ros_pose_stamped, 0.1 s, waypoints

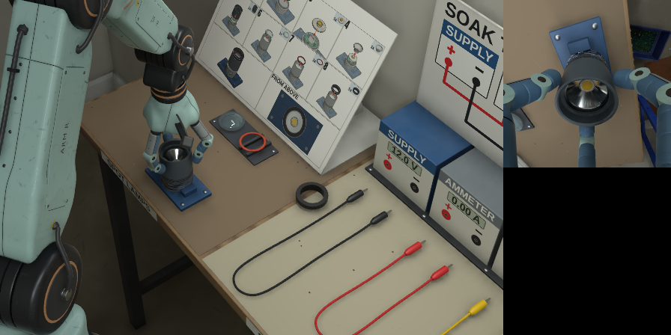R 413 -93 80, 0 0 -100, 1 100 0, 59, tips 0 -38 147, 33 19 147, -33 19 147. Base. Camera -595 -373 1169, 67 9 -73, 14 -99 0
pose: {position: {x: 0.4126, y: -0.0935, z: 0.0802}, orientation: {x: 0.007, y: 1.000, z: -0.001, w: 0.002}}
gripper: {position: 0.0592}
thumb: {thumb_x: 0.0000, thumb_y: -0.0375, thumb_z: 0.1467}
index: {index_x: 0.0325, index_y: 0.0187, index_z: 0.1466}
middle: {middle_x: -0.0329, middle_y: 0.0186, middle_z: 0.1467}
base: {forward: 0.0000, left: 0.0000, turn_left: 0.000}

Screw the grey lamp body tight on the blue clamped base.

pose: {position: {x: 0.4127, y: -0.0944, z: 0.0805}, orientation: {x: 0.073, y: 0.997, z: -0.001, w: 0.002}}
gripper: {position: 0.0418}
thumb: {thumb_x: 0.0000, thumb_y: -0.0344, thumb_z: 0.1467}
index: {index_x: 0.0286, index_y: 0.0162, index_z: 0.1466}
middle: {middle_x: -0.0280, middle_y: 0.0168, middle_z: 0.1467}
base: {forward: -0.0004, left: 0.0005, turn_left: 0.000}
